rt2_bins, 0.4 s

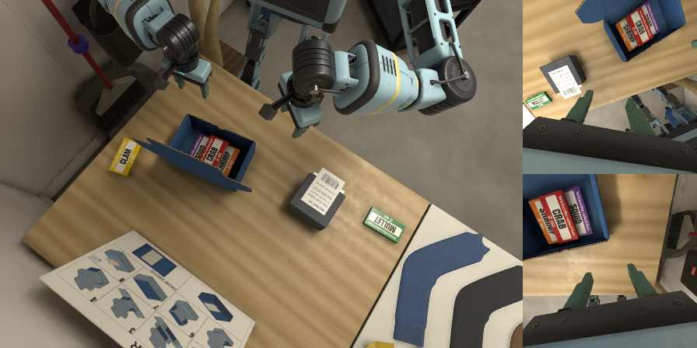R 419 -118 947, 1 1 -100, 0 -100 -1, 62. L 459 170 1071, 1 -4 -100, -71 -70 2, 59. Base. Camera 803 209 1766, -27 -7 -96, -39 92 4

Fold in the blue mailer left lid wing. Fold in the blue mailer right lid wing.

0 149 112 153 135 124 183 129 152 137 124 105 119 102 136 128 128 128
